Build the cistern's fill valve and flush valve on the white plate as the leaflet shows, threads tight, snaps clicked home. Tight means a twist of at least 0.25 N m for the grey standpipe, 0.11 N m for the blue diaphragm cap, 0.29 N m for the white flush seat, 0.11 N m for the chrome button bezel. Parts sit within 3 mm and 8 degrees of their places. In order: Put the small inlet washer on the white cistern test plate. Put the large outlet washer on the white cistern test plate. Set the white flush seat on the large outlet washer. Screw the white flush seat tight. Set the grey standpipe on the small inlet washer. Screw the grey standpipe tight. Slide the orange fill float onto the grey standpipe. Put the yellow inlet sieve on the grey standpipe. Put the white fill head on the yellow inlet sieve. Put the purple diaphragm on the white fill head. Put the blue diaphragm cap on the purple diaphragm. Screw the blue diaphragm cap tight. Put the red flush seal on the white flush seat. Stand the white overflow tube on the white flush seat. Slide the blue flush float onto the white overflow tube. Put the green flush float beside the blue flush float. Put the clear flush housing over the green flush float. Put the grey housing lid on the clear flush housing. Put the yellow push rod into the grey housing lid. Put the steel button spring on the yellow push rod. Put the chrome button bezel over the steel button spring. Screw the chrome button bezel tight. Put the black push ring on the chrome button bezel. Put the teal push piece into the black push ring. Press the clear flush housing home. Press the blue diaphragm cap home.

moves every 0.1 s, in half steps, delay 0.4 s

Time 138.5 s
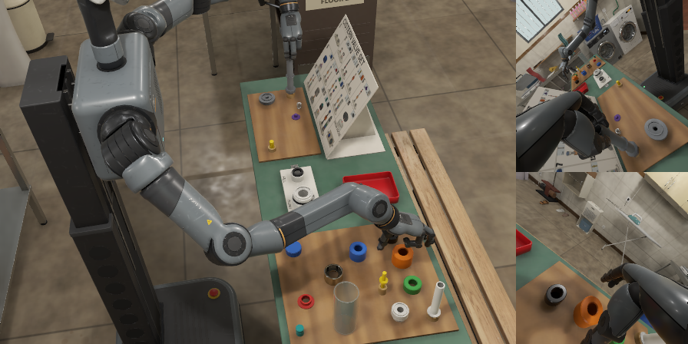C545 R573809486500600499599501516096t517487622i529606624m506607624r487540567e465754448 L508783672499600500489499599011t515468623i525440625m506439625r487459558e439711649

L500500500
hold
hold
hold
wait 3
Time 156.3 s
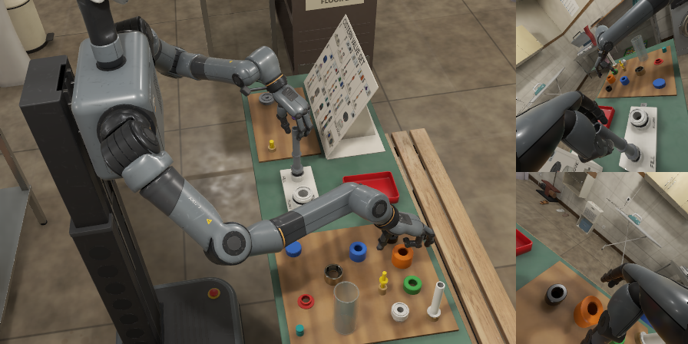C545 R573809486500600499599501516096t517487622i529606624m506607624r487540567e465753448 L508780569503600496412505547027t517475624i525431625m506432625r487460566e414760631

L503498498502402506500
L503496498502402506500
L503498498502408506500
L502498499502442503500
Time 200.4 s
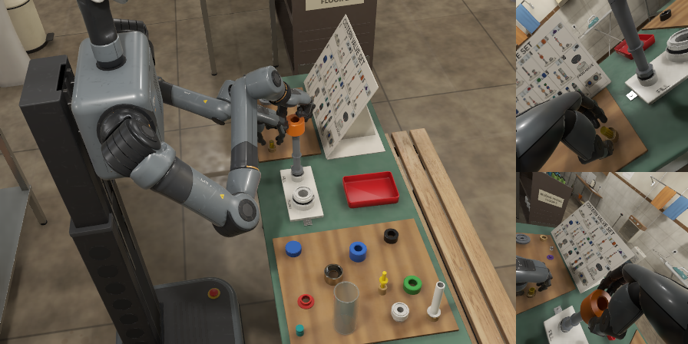C545 R507770569499600499578501562045t516516623i526578625m506578624r486543556e468757472 L488818604499600499401499488035t517479623i526427625m506427624r487459566e377761626

hold
hold
R500512500 Lt500495500i500505500m500505500
R500528500 Li500504500
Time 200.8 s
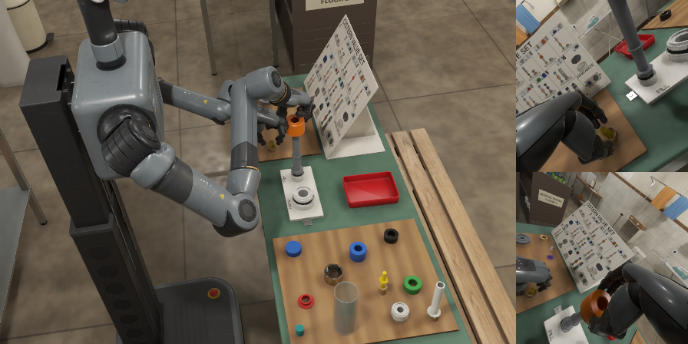C545 R507770569499600499578501562045t516516623i526578625m506578624r486543556e468757472 L488818604499600499401499488032t517478623i526429625m506428625r487460566e377761626

R500546500 Li500505500m500505500
R500560500e487510485 Lt500496500i500505500m500505500
R500566500 Lm500505500
R500564500 Lt500497500i500505500m500505500
R500554500 Lt500497500i500505500m500505500
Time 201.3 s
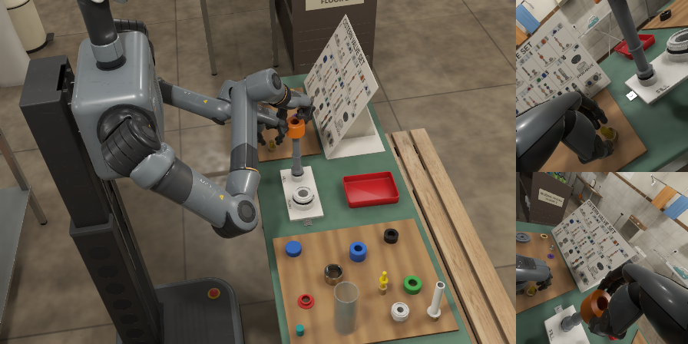C545 R507774569499600499578501562045t516516623i526578625m506578624r486543556e467759471 L488818604499600499401499488026t517475623i525432625m506432625r487460566e377761626

R499542498 Lt500497500i500505500m500505500
R499528498 Lt500496500i500505500m500506500
R498518501 Lt500496500i500505500m500506500
R500510500 Lt500496500m500506500
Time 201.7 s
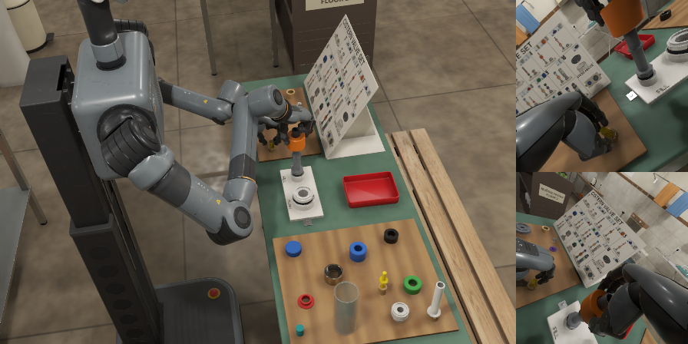C545 R508786569499600499578501562045t516516623i526578625m506578624r486543556e464761469 L488818604499600499401499488018t517472623i525436625m506437625r487460566e377761626

Lt500499500i500502499m500501499
Lt500496499i500503499m500501499
Lt501492497i500505498m500502498r500500497
Rt501515498i500492499m500493499 Lt501493498i500504499
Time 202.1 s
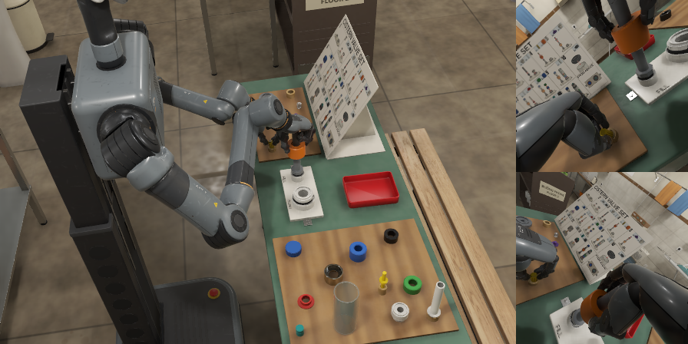C545 R507793569499600499578501562045t516516623i526578625m506578624r486543556e462762468 L488818604499600499401499488009t517468623i525441625m506444625r487460566e377761626

Rt500505500i500497500m500498500 Lt501493498i500506498m500504498r500500497
Rt500499500i500501500m500501500 Lr500500497
Rt500499500i500501500m500501500 Lm500503499r500500497
Rt500499500i500502500m500502500 Lr500500497
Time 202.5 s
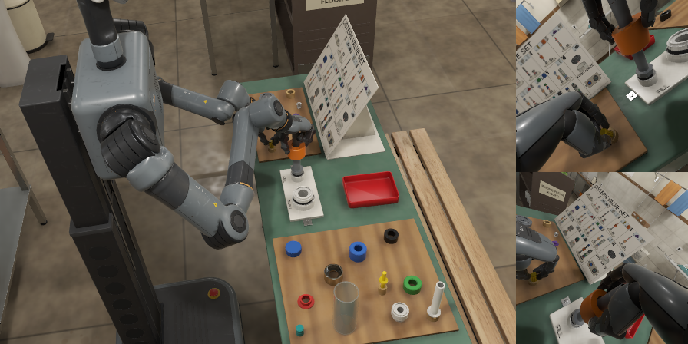C545 R507793569499600499578501562045t516516623i526578625m506578624r486543556e462762468 L488818604499600499401499488007t517467623i524442625m506445625r487460566e377761626

Rt500498500i500502500m500502500
Rt500495500i501506500m500506500r500499502 Lr500499498
Rt501489500i501510500m500511500r500499505
Rt501489500i501511500m500511500r500499505
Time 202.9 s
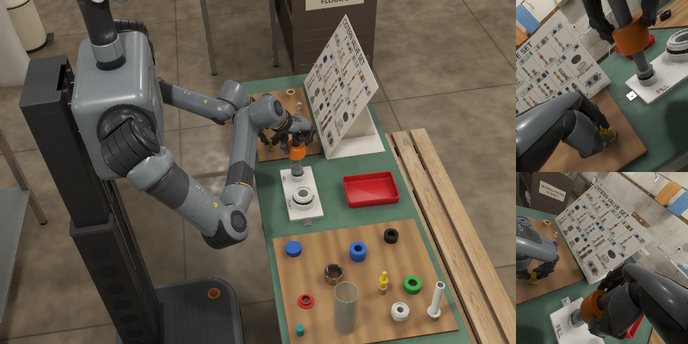C545 R507793569499600499578501562049t516514624i526579625m506579625r486543556e462762468 L488818604499600499401499488006t517467623i524442625m506446624r487460562e377761626

Rm500507500r500499505 Lr500499498
Rt500497500r500499505
Rr500499504
R498496501r500499503
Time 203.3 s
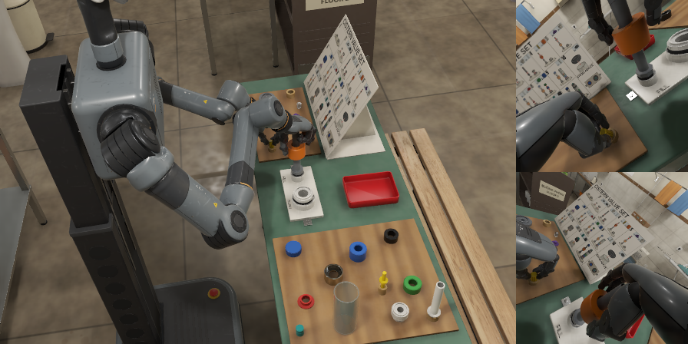C545 R507793569499600499578501562068t517504624i527589625m506589625r487542561e462762468 L488818604499600499401499488006t517467623i524442625m506446624r487459559e377761625

R498478501
R500458500
R500444500
R500436500
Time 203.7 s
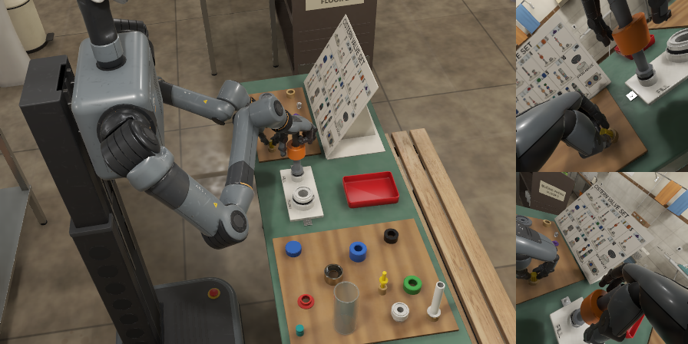C545 R507793569499600499578501562074t517501624i528592625m506592625r487541566e462762468 L488818604499600499401499488006t517467623i524442625m506446624r487458557e377761626

R497432500
R501436494500502500500e522482507
R512454472500508500500
R527476442500516500500 L499498498
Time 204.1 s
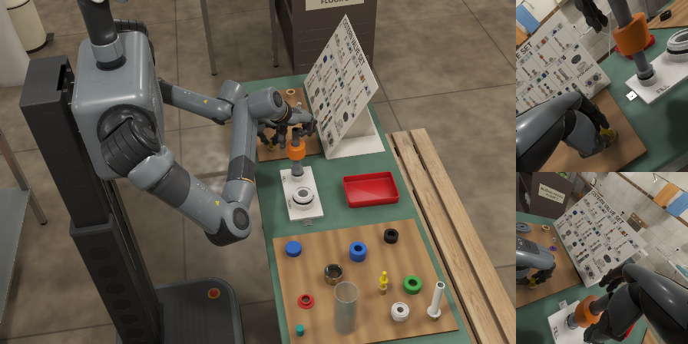C545 R507782569499600499578501562074t517501624i528592625m506592625r487540566e465760470 L488818604499600499401499488006t517467623i524442625m506446624r487458557e377761626

R540502418498522501500 L499484498
R547518406498526501500 L499468498
R546526402500528500500 L499458498
R544528403500526500500 L499454498
